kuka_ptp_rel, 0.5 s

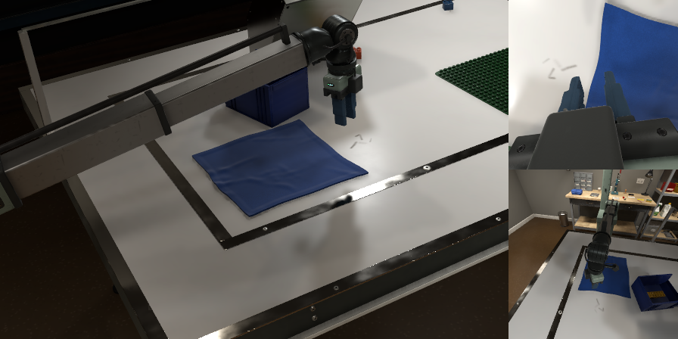R joints 93 99 321 323 -1 -97 63, -10 -1134 119, -2 -3 -100, -41 91 -2, 30. Camera -1333 -312 993, 77 -33 -54, -44 -89 -9

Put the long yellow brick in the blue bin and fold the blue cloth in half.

PTP_REL {A1 1.65, A2 -2.19, A3 2.5, A4 2.4, A5 0.97, A6 0.43, A7 18.29}
